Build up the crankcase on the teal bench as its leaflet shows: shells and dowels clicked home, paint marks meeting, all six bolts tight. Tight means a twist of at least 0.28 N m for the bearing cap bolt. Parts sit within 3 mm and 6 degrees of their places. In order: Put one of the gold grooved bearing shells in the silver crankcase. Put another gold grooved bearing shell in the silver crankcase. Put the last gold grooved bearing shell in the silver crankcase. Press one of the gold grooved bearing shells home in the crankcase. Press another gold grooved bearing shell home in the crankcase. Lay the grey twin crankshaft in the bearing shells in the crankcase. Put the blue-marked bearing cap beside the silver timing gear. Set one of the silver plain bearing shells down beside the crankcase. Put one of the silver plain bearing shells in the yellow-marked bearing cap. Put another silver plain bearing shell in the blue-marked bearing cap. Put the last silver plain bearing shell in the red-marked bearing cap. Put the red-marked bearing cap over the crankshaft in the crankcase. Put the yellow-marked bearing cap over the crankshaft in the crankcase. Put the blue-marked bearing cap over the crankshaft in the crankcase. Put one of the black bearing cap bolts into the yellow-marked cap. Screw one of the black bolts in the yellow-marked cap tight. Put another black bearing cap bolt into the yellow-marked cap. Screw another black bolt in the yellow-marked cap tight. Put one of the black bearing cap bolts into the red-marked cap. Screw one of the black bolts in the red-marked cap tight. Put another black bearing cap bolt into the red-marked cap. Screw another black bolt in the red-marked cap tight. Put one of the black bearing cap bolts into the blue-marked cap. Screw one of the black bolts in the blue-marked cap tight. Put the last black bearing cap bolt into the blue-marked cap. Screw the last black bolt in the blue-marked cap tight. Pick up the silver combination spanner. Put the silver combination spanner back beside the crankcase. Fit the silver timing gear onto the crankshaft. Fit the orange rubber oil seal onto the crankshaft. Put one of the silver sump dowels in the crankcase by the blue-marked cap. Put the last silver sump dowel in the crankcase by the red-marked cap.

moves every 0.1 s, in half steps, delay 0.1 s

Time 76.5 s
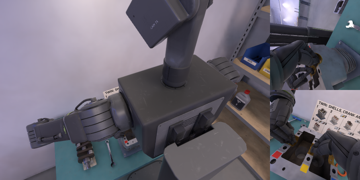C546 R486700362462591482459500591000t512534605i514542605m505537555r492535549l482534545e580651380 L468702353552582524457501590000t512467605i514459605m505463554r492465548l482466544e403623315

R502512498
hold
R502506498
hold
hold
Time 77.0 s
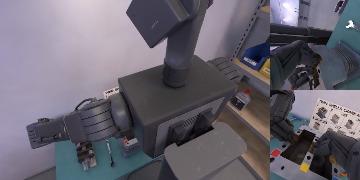C546 R486702362461591482459500591000t513535605i514542605m505537555r492535549l482534545e580651380 L468702353552582524457501590000t512467605i514459605m505463554r492465548l482466544e403623315

L502504500
Rm500500499l500500499
hold
Rt501508497r500500499
R500494500 L502498498
R500474498e498496510 L502486498
R506446502 L500466498
R518420509502502498500e526494501 L498444498500500502500
R541418525502504496500e553494480 L486438494498500504500
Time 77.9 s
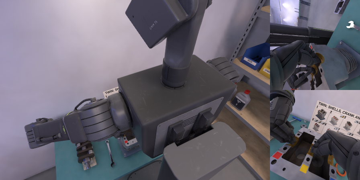C546 R486697362462591482459501591000t512534604i514542605m505537554r492535548l482534544e580651381 L468699353552582524457501590000t512466605i514459605m505463554r492465548l482466544e402622315

R567438544504508494500e581488468 L466448491496500508500
R590464559504510490500 L446464490494498512500
R600480567506512490500 L432482488492498514500
R602490571506512488500 L426494488492498516500
R602492571506512488500 L424500486490498516500
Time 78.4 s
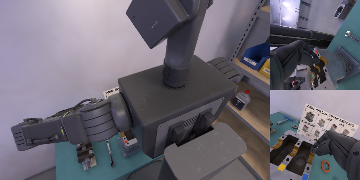C546 R501687372466593486465501594000t512534604i514542605m505537554r492535548l482534544e595647378 L459691351546586522456500590000t512466605i514458605m505463554r492465548l482466544e398615311

R602494571506512488500 L424502486492498516500
R602496569506514488500 L424502484492498516500
R602502567506514488500e571424518 L425502484493500518500
R602514567506516488500 L425502484491500518500
R598530565504516488500 L426502486491498518500e492480494
